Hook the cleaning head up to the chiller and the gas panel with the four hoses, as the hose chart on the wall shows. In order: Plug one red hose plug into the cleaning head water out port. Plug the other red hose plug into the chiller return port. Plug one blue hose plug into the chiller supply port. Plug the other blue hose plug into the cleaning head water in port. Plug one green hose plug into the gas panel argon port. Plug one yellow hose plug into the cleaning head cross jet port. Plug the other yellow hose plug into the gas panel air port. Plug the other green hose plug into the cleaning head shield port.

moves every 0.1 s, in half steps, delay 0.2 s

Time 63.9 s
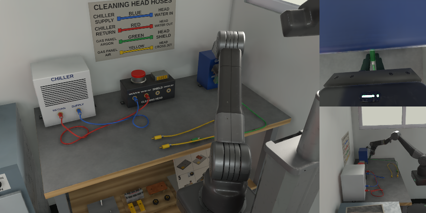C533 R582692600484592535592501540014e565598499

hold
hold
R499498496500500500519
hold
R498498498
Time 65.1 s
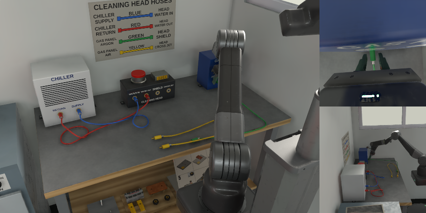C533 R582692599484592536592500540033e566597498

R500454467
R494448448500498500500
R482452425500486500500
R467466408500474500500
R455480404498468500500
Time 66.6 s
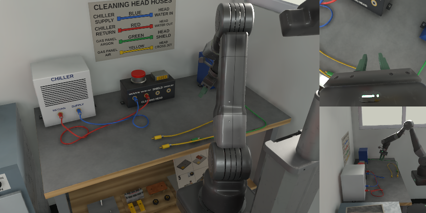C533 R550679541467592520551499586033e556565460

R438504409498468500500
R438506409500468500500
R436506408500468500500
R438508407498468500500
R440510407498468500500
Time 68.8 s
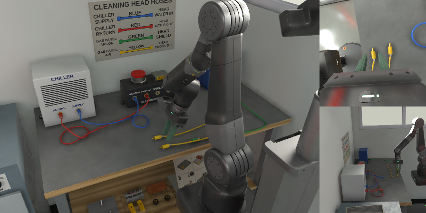C533 R507689475465593488468500595033e542556433

hold
hold
R500518500500498500500
R500538500500496500500
R500546500500494500500
R500542500500494500500
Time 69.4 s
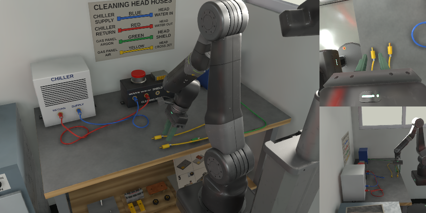C533 R507691476465593488467500594033e541557435

R502536500
R502528498
R502518498
R500508500
R500504500
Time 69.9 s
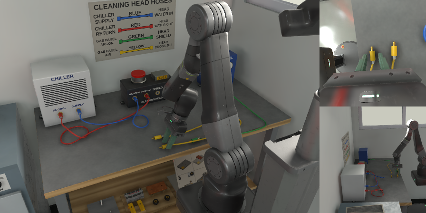C533 R507702476466593486464500593033e534561447

hold
hold
R500498498500500500466
hold
hold
hold
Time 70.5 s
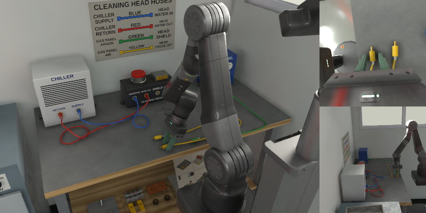C533 R507703476466593486464500593033e534562448

hold
hold
hold
hold
R502486500
R499468504
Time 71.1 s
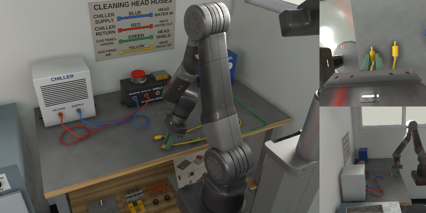C533 R507703476466593486464500593014e534562448

R495448513500512500500
R491436527500526500500
R485432548500534502500
R477436567500536502500
R472448582500538500500
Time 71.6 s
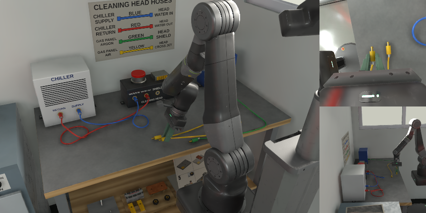C533 R506693479465593490473500596014e539558439

R471460590500538500500
R470470596502538500500
R469476598502536500500
R473482597502536500500
R479486598500538500500
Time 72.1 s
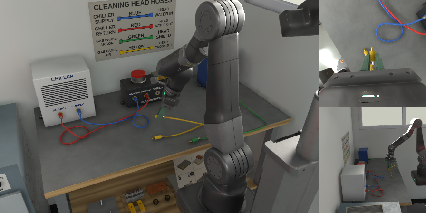C533 R499680501463593502508501600014e540558438

R491486600500538500500
R505490601502536500500
R527494595502538500500
R549500587502538500500
R570508568502536500500
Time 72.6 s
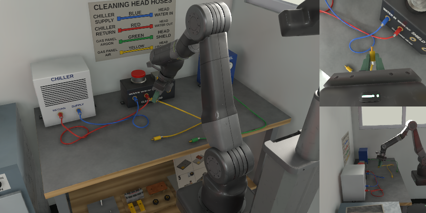C533 R495676529466593515541501591014e535563451

R586514553502536498500
R589522547500538498500
R580532548500538498500
R552546549500538500500
R520552546500536500500
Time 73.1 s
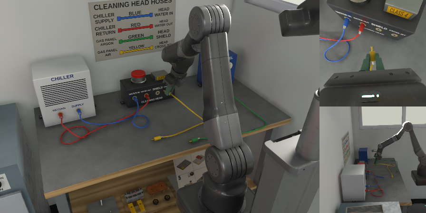C533 R514679548473593526570500571014e538567460

R498544542502532498500
R487526536502528498500
R489512526502522500500
R493504517500514500500
R497500507500506500500
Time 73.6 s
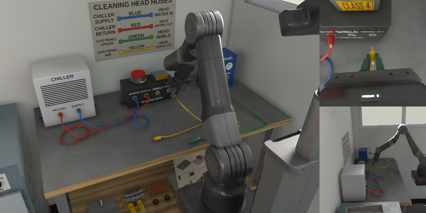C533 R519691561483593533589500546014e535574472

hold
hold
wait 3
R501498496
hold
hold
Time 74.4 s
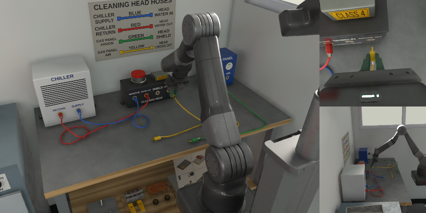C533 R518692563485593534592500540014e534576474

hold
R495496503
R492496511498500500500
R493498515
R495498515
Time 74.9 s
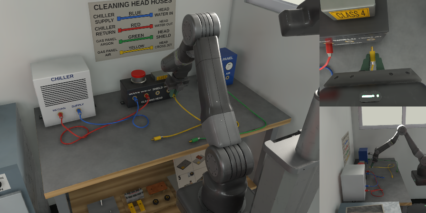C533 R518692563485593534592500540014e534576474

R496496511
R494496509
R494498509
R494500511
R493498515
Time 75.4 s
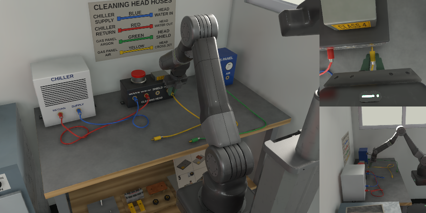C533 R516691567485593533592500540014e533578476

R493498517
R492498519
R492498519
R492500519
hold
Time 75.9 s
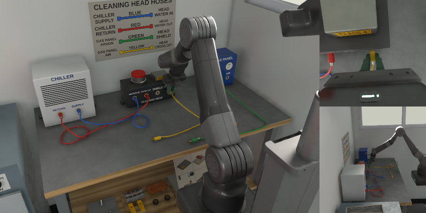C533 R515691570486594532592500540014e532580478

R500498502
R503498493
R504498491
hold
hold
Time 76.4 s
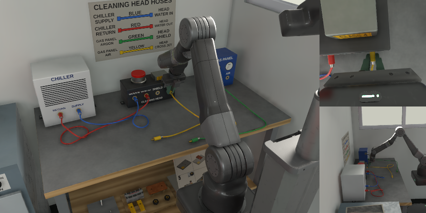C533 R515691571485593533592500540014e532580478

R501498494498500500519
R501498496
hold
hold
hold
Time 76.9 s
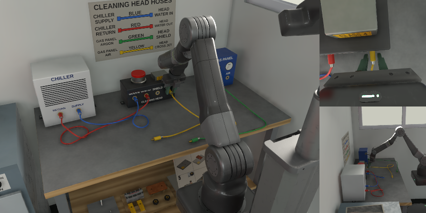C533 R515691570485593533592500540033e532579478

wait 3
R501484492
R505470485
R507458473
R507456463500498498500
R505460452500488500500
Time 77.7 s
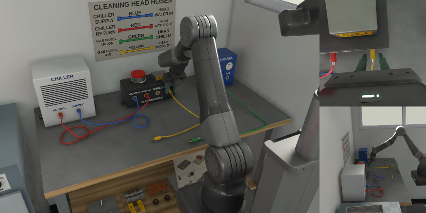C533 R515688569485593533592500540033e533577476

R503468443500474500500
R499478439500466500500
R492486435500462500500
R486492434500462500500
R484496434500462500500
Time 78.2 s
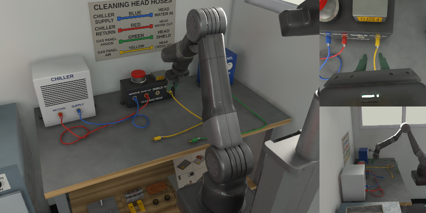C533 R516679556480593531584500555033e537569464

R482498435500460500500
R482498435498460500500
R480500435498462500500
R478500435500462502500
R478502435500462502500
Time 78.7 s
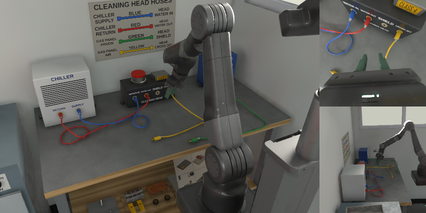C533 R512678539471593522558499581033e539564455

R480502435500462500500
R480504435500460500500
R480504435498460500500
R482506435498462500500
R482508435500462502500
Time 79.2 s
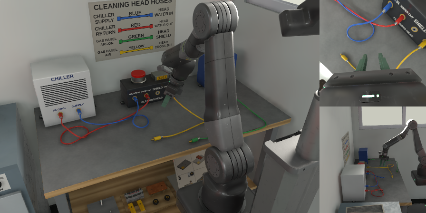C533 R506679521464593510525499597033e539561448

R482510435500462502500
R482514435500462500500
R483518438500460500500
R485520438498462500500
R487524440498466500500
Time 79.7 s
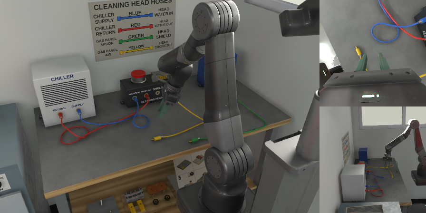C533 R501682504463593496489500599033e538560444

R488524447500472502500
R493520460500480502500
R497514475500486500500
R498508487
R501502496500498500500
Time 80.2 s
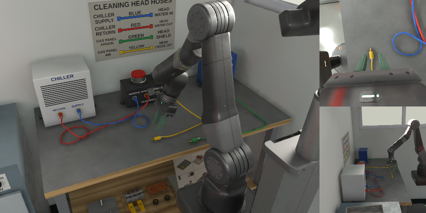C533 R497688490465593486461500592033e535560443

hold
hold
R500498500
hold
hold
R500498500
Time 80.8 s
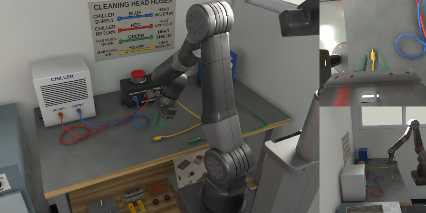C533 R497689488466593484458500591033e535560444

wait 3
R504520501
R508540501500502500500
R508548501500504500500
R506544501
R504536499500502500500
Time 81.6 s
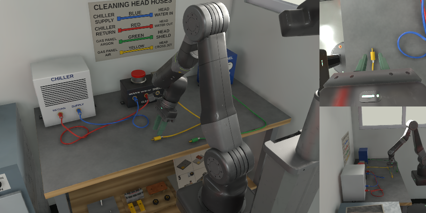C533 R498695489466593485459500591033e533562447

R502528498
R500518498
R500510498
hold
hold
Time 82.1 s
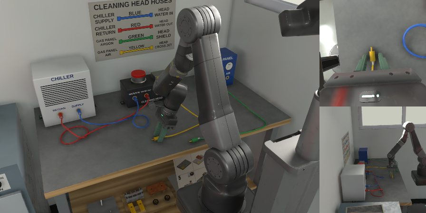C533 R498703489466593485460500592033e529566455

R502498498500500500466
hold
hold
hold
hold
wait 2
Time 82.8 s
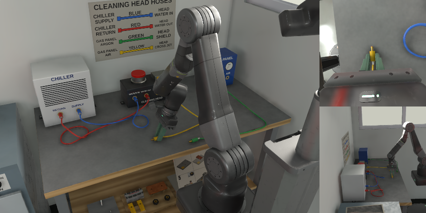C533 R498703489466593485460500592014e529566455

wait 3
R500500498
hold
hold
R502486498
R502468498
R502444500499506508500
R504426503495512517500
R514410511492514521500
R523400519492514519500
R534400527495516517500
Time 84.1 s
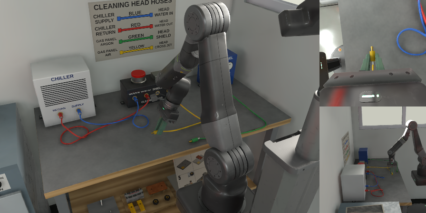C533 R499692489460590485465500593014e535561447

R544408535495518517500
R555420545495520515500
R564430551497522514500
R571440554498522512500
R577450557498522510500
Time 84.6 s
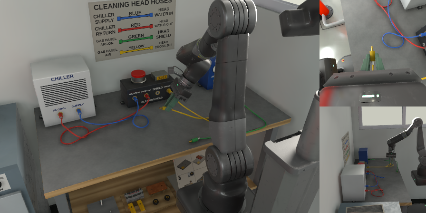C533 R509667498443581488480500598014e549556435

R580462562499524508500
R583470565501524506500
R585478565501524504500
R585484565502526502500
R587488565500526500500
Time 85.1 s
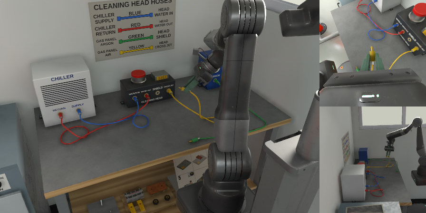C533 R530654514434575501502500600014e556557438

R587492565500526500500
R587496565500526498500
R589500566501526496500
R589502566501524496500
R589504566499524496500
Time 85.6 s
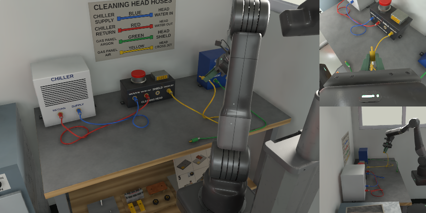C533 R554651533436575516526501597014e563560447

R587506567499526494500
R587506567500526492500
R587508567498524491500
R585512567497524493500
R583518569497524493500
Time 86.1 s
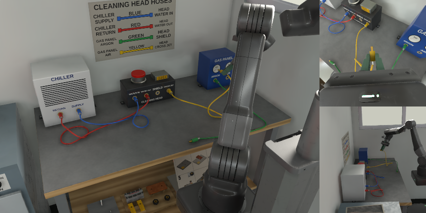C533 R579653552444578530547500588014e572566459

R580520570496524491500
R576528573496524491500
R570538572496524491500
R554554571494524491500
R534568568494524491500
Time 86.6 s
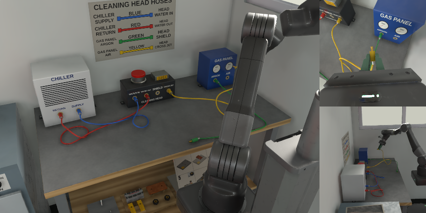C533 R601658572457582537566501576014e581577474

R507582560494524491500
R488588553491524492500
R478582549491522492500
R479570545491522492500
R483550537491522492500
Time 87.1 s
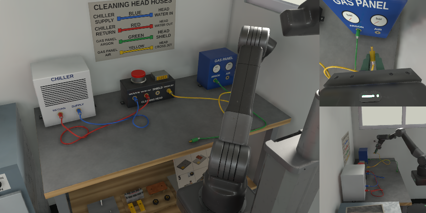C533 R609678589471588538581501559014e583593490

R486534532491522492500
R490516522493518495500
R491508513494512497500
R497500504
R498498500
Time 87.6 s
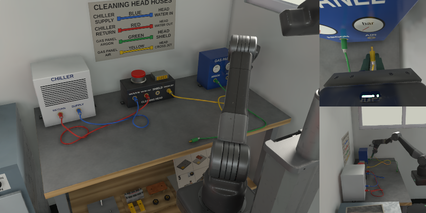C533 R605691600484593534591500542014e578603500

hold
hold
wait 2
R496496497
hold
hold
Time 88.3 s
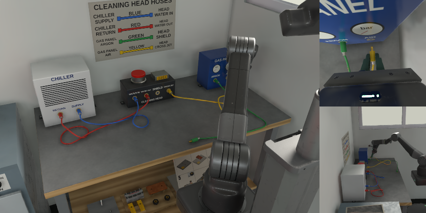C533 R604692601485593534592500540014e577604501

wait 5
R497498504
R494498511
R491498515
R491498513
R494498509
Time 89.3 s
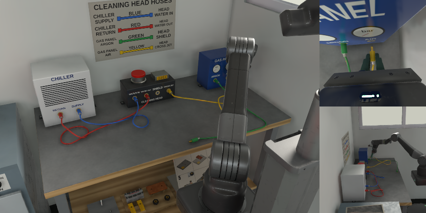C533 R604691602485593534592500540014e577605501

R494498509
R494496511
R494498511
R493498513
R491498517
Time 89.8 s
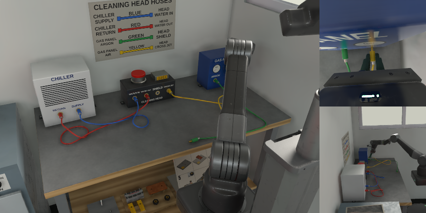C533 R602691605485593534592500540014e576609504

R490500519
R490500520
hold
R493500515
R498500502
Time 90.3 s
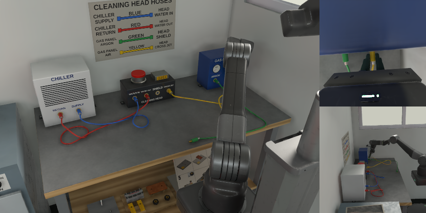C533 R601691608485594532592501540014e575613506

R501500494
R501498492
hold
hold
R499498496500500500519
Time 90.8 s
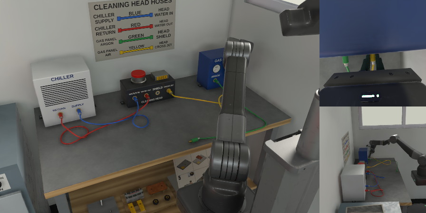C533 R601691608485593534592500540014e575611505

R498498498
hold
hold
hold
hold
hold
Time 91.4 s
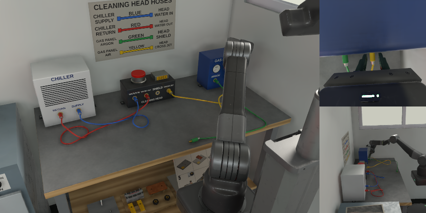C533 R601692608485593534592500540033e575611505

hold
R500484492
R501470484
R500454467
R498448449500498500500
R484452424500486500500
R472466403500474500500
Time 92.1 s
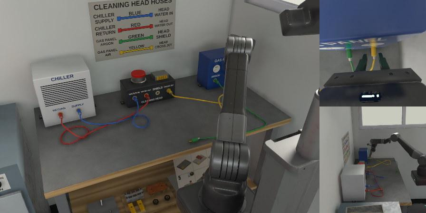C533 R601685603485593534592500540033e575605502

R459480396500466500500
R450490397498464500500
R444496398498464500500
R442496397500464500500
R440498397500462502500
